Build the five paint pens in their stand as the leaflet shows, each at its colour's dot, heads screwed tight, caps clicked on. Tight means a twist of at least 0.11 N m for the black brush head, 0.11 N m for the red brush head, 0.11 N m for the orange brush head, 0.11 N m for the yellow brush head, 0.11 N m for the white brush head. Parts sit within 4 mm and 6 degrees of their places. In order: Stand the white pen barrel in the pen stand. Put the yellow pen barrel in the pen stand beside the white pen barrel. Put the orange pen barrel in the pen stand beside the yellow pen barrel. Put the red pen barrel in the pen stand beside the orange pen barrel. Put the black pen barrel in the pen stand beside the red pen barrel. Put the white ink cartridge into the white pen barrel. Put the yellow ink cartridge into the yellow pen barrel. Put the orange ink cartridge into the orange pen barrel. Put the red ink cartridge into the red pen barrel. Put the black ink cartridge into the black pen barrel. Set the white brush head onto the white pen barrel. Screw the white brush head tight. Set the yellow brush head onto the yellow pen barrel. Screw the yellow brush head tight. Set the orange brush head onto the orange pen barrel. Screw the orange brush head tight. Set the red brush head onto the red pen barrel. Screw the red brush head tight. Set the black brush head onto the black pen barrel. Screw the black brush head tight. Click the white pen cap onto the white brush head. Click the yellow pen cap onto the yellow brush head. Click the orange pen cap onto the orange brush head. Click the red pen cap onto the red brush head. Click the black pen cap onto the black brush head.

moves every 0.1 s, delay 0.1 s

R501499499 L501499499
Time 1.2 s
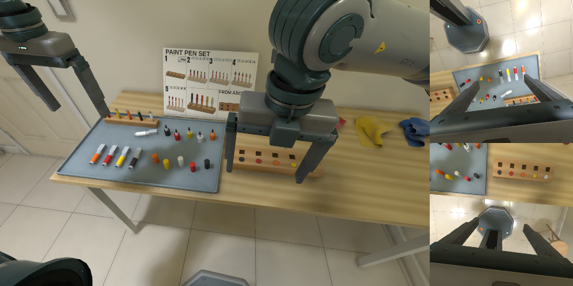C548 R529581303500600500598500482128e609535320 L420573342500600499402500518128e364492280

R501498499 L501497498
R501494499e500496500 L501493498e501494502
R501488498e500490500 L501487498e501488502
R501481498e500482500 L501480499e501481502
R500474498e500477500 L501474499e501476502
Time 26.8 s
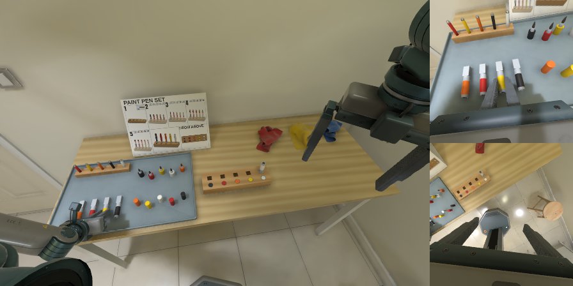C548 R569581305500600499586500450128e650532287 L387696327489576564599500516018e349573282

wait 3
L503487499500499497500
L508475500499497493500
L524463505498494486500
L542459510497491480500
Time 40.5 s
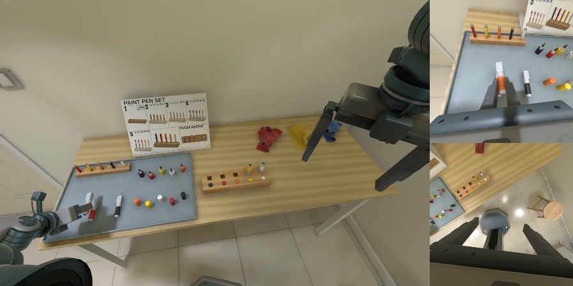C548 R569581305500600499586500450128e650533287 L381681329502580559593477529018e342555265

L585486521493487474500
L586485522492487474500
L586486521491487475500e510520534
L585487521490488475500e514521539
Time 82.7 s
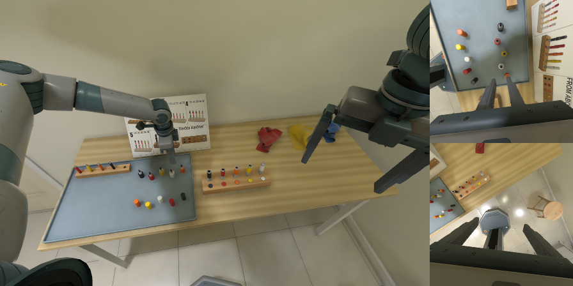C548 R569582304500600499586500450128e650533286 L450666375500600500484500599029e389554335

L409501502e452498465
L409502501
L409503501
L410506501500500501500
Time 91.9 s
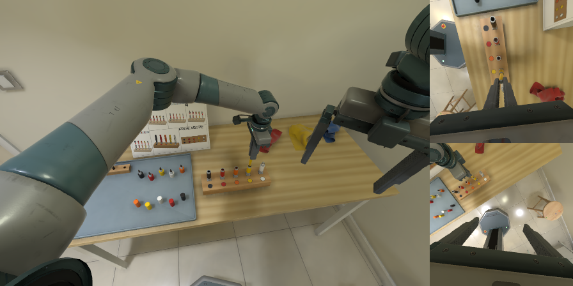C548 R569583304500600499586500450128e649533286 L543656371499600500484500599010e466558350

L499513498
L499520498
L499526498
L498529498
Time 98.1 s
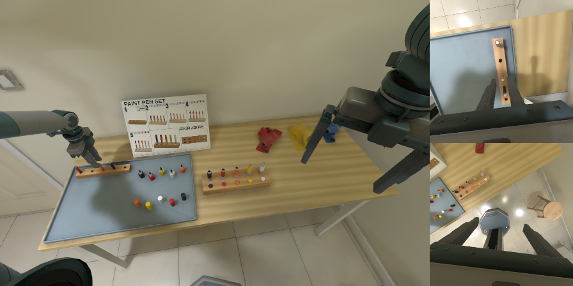C548 R569582304500600499586500450128e650534286 L367679378500600500484500599029e361562308

L500508503e509505511
L500513502
L500511500
hold
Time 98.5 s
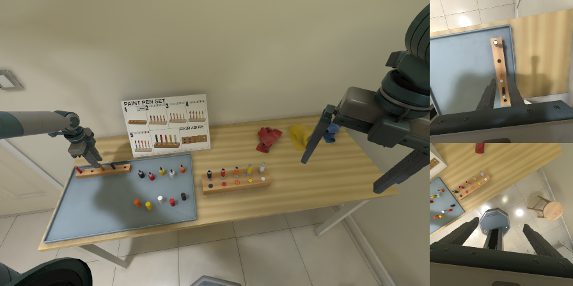C548 R569582305500600499586500450128e650534286 L366682379500600500484500599029e363563310

hold
hold
hold
hold
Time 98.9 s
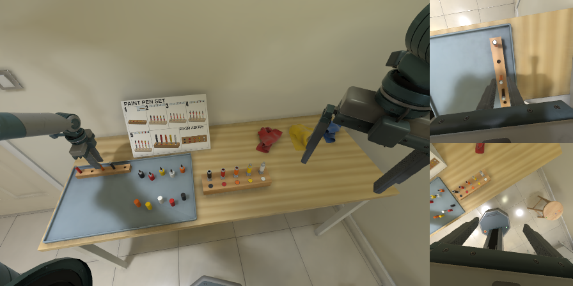C548 R569582304500600499586500450128e650533286 L366683379500600500484500599029e363564311

L501499499500500500470
hold
hold
hold
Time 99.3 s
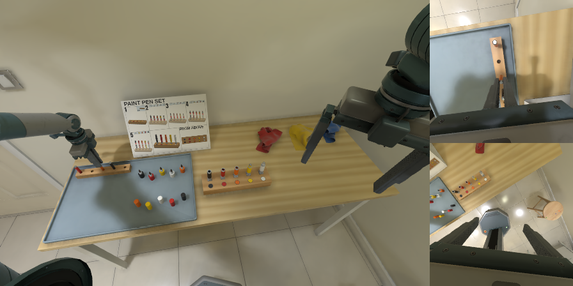C548 R569582304500600499586500450128e650533286 L366683379500600500484500599010e363564311

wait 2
L501485499
L501471500
L503455501
L510445500
L527443498e492473493
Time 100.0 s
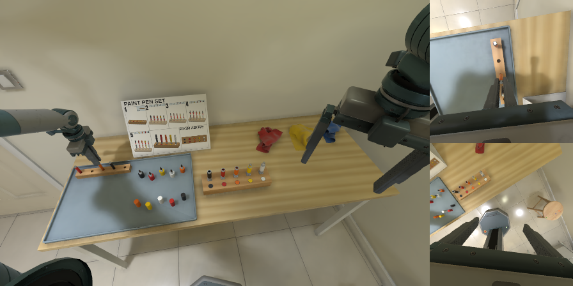C548 R569582304500600499586500450128e650533286 L367672379500600500484500599010e360559307

L545447496
L563457495
L574468495
L582478494
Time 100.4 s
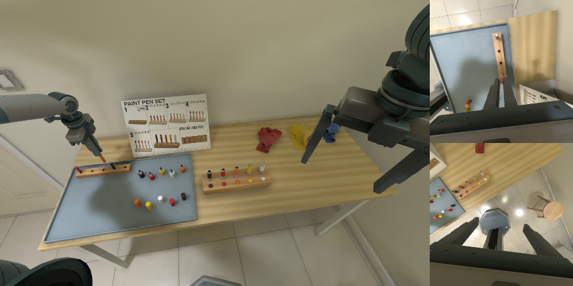C548 R569582305500600499586500450128e650534286 L381659379499600500484499599010e359551306

Re500502501 L585485492e521491527
L586490490e525493531
L585492489e529494534
L585493489e532496535
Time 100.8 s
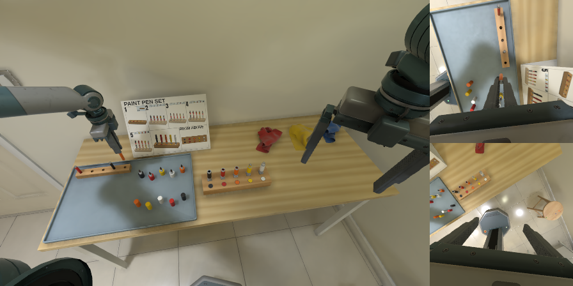C548 R569582305500600499586500450128e650534286 L407654377499600500484500599010e365549315

L585494489e538495538
L585495490
L585496491
L585495492
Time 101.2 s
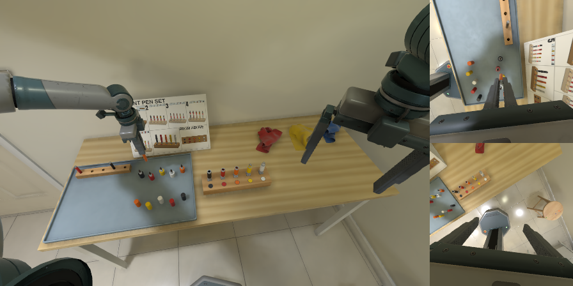C548 R569582304500600499586500450128e650533286 L437652374499600500484500599010e377547327

L585494492e555498539
L585495494e559500538
L584496496e564500536
Re500503501 L585498495e568503534
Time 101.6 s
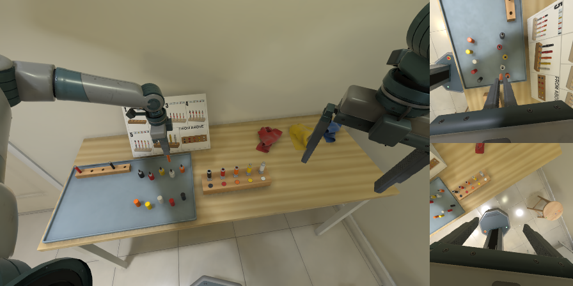C548 R569583304500600499586500450128e650534286 L464651373499600500484500599010e395547339

L587498494e570504530
L588497493e574506527
L588498493e577508523
L588497492e578508519
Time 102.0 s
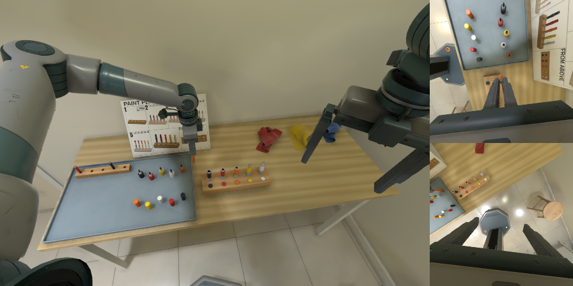C548 R569582304500600499586500450128e649534286 L491651372499600500484500599010e418548348

L586497492e578508514
L581500492e576508509
L572504492
L556510493
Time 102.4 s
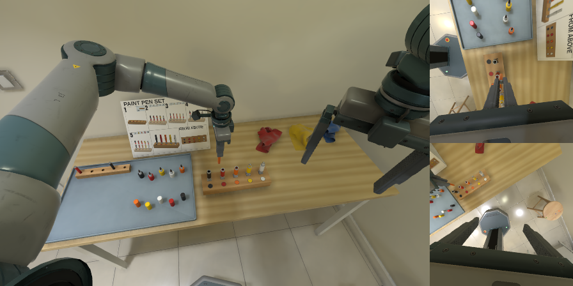C548 R569582304500600499586500450128e649534286 L515650370499600499484500599010e441550352

L539514495
L522512497
hold
hold
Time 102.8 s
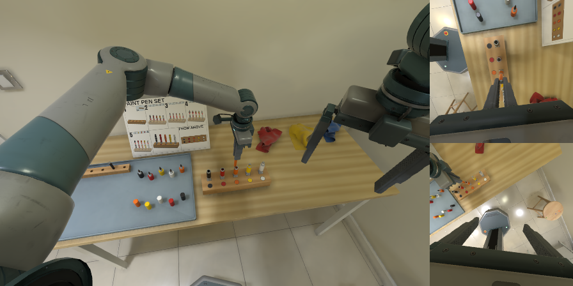C548 R569582304500600500586500450128e649534286 L527654369499600500484500599010e451554352

L500500500
hold
hold
hold
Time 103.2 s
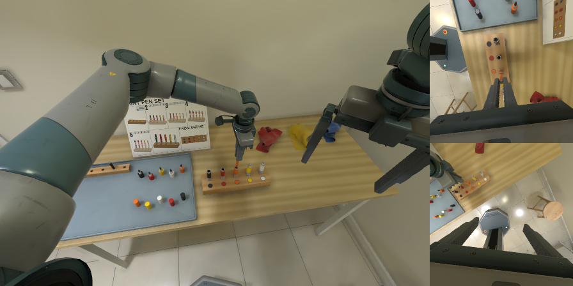C548 R569582304500600500586500450128e649534286 L528655369499600500484500599010e451554352

hold
L497499499
L496499499
hold
hold
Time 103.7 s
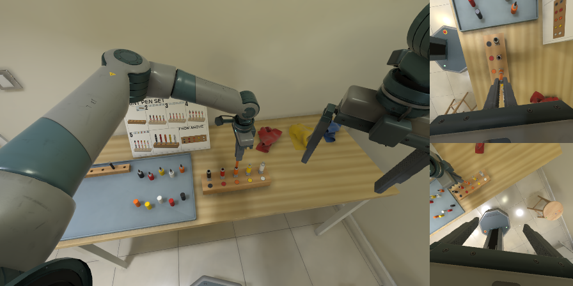C548 R569582304500600499586500450128e649534286 L528655369500600500484500599010e451554352

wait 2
L500500499
L501501500
L501504499
L501507499
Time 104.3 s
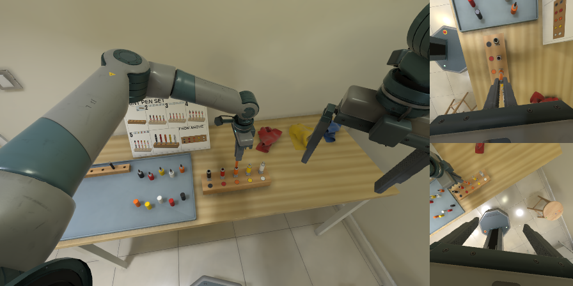C548 R569582304500600499586500450128e649534286 L528655369499600500484500599010e451555352

L500513498
L499520498
L499526498
L498530499
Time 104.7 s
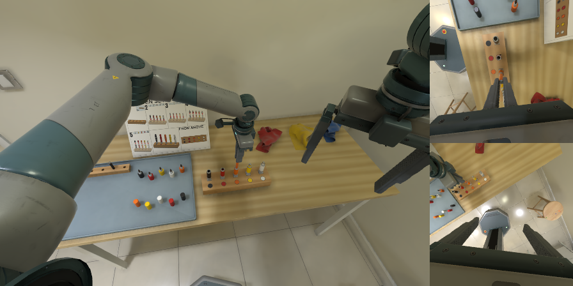C548 R569582304500600500586500450128e649534286 L528661369499600500484500599010e452559351

L499530499e508520497
L499528499
L500519499
hold
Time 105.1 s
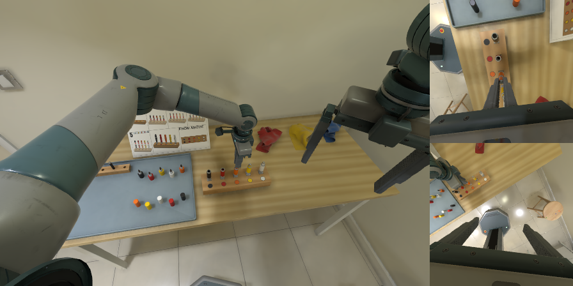C548 R569582304500600499586500450128e649534286 L528670369499600500484500599010e454565350

hold
hold
hold
L498499499500500500519
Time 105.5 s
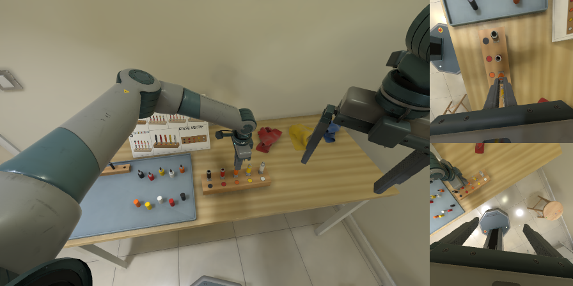C548 R569582304500600499586500450128e649534286 L528672369499600500484500599010e455565350

hold
hold
L499499499
hold
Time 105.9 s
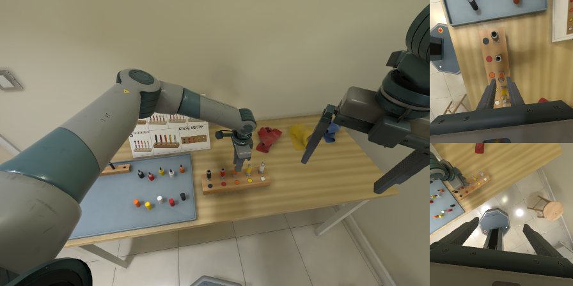C548 R569582304500600499586500450128e649534286 L528672369499600500484500599029e454565350

hold
L498488499
L494476499
L479469500
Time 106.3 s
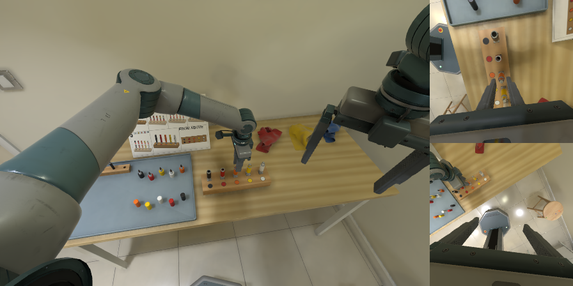C548 R569582304500600499586500450128e649534286 L528670369499600500484500599029e454564351

L460471501e460477503
L440478502e444479501
L427484503e434482498
L418492502e429487494
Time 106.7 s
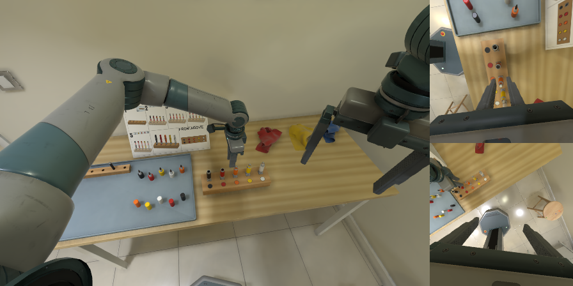C548 R569583304500600499586500450128e649534286 L513662370500600500484499599029e438557351

Re500501499 L414497502e427492488
L413503501e426496484
L414507501e431500481
L414511500e434500478
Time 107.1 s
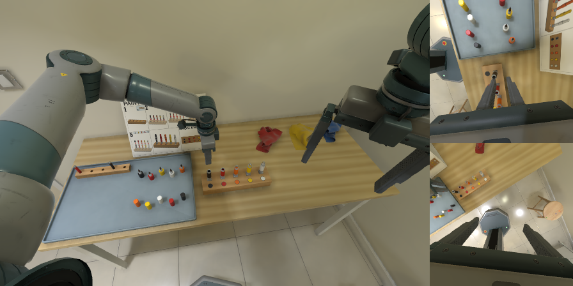C548 R569582304500600500586500450128e649533286 L489661371500600500484500599029e414554347

L415511500
L415509502
L415507503
L414506502e444498467
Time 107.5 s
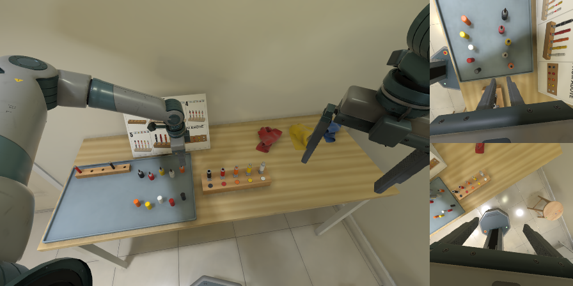C548 R569582304500600500586500450128e650533286 L462664371500600500484500599029e393554338

L413505500
L413504500
L413504499
L414505501e459501463
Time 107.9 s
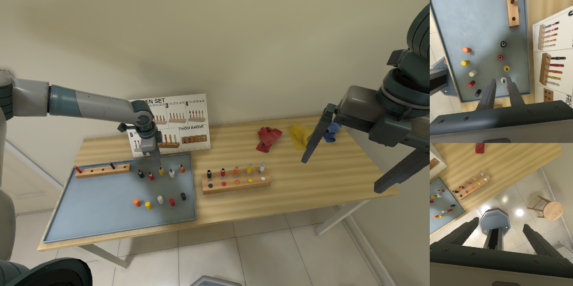C548 R569582304500600499586500450128e650533286 L432666372500600500484500599029e376554325

L414506502e464501465
L414506502e468501466
L413506502e471503467
L413503502e475503470
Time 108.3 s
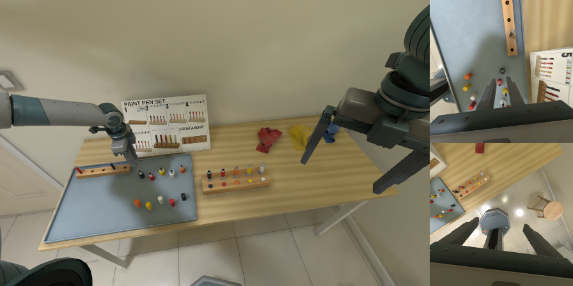C548 R569583304500600499586500450128e650534286 L404669373500600500484500599029e365555314

L413502501e479503473
L413502500e483503477
L414502500
L415504501
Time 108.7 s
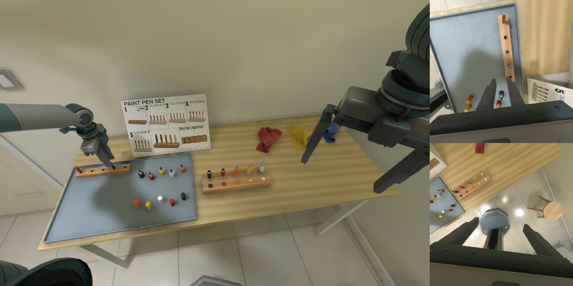C548 R569582305500600500586500450128e650534286 L377670374500600499484501599029e358555305

L417505502
L420507502
L426509501
L441513500
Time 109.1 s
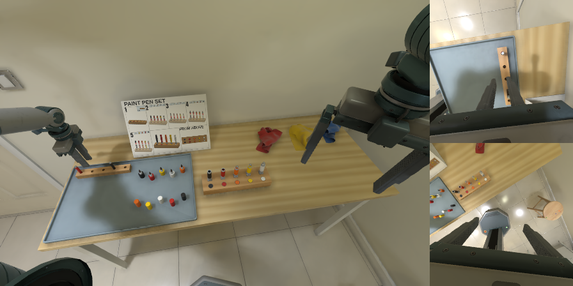C548 R569583305500600499586500450128e650534286 L354673374500600499484501599029e357560303

L458514500
L476511500
hold
hold
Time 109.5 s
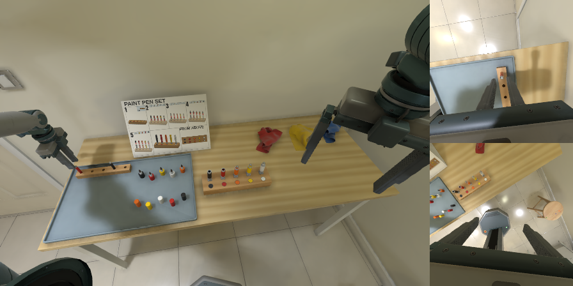C548 R570583305500600499586500450128e650534286 L340677374500600499484501599029e359564304

hold
hold
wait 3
L502498499
L503498499e503498505
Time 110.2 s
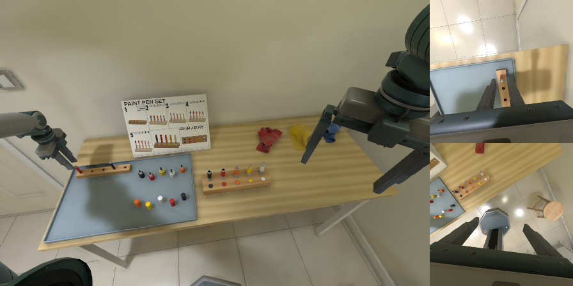C548 R569583305500600499586500450128e650534286 L340677375500600500484500599029e359564305

hold
hold
L502498499
hold
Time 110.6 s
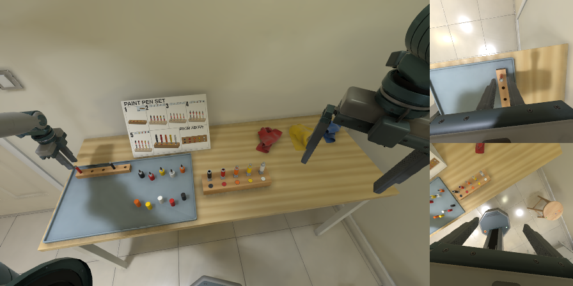C548 R569582305500600499586500450128e650534286 L340677375499600500484500599029e359563305

hold
L501504498
L502510498
L502515498
L502515499
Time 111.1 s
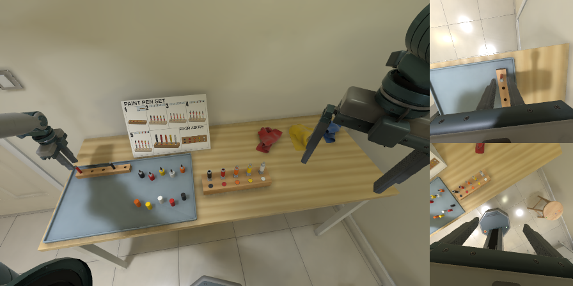C548 R569582305500600499586500450128e650534286 L340679374500600500484500599029e360565306

L502511499
hold
hold
hold
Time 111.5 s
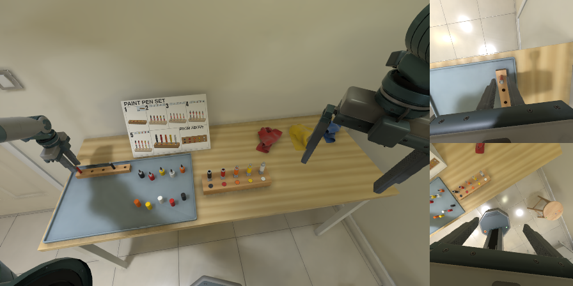C548 R569582304500600499586500450128e650534286 L341683374500600500484500599029e361567307

hold
L500498499
L500498500500500500470
hold
hold
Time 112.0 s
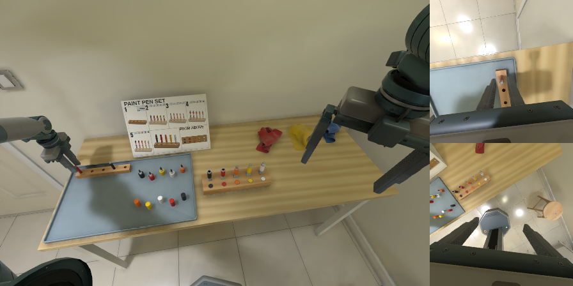C548 R569582305500600499586500450128e650534286 L340683375500600500484500599011e362567307

hold
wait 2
L501485498
L502472498
L506464498
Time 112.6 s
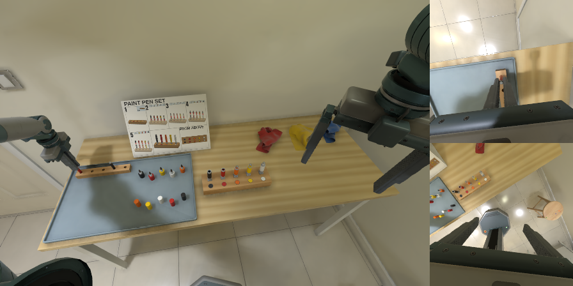C548 R569582304500600499586500450128e650534286 L340681375499600500484500599010e360565306

L514464498
L533469498e492478492
L552474498e494480494
L570479497e498481500
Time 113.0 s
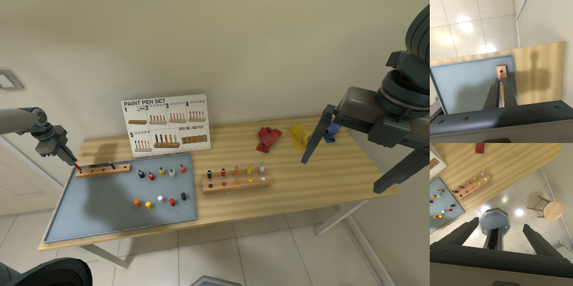C548 R570582305500600499586500450128e650534286 L346671375499600500484500599010e357558302

L581483495
L588485495
L590488494
L591489494e514493521
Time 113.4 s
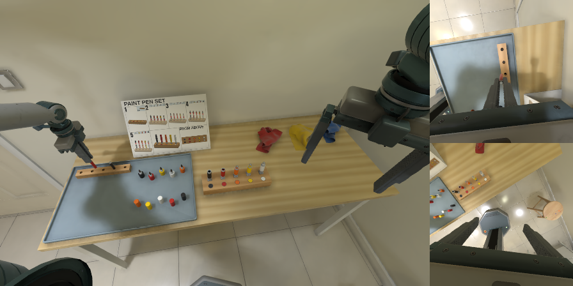C548 R569582305500600499586500450128e650534286 L375666374499600500484500599010e357554303

L591489492e518493526
L591488493e522491530
L590486493
L590485494
